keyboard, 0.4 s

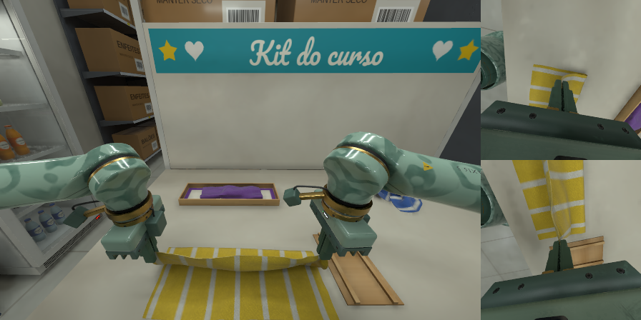R 174 310 230, 0 100 7, -4 -7 100, 2. L -192 330 236, 0 100 5, 0 -5 100, 2. Base. Head 0 24. Camera 1221, 0 41 91, 100 0 0

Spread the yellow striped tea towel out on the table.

R> f28 s28 i1 x2 L> f29 s27 i1 x2
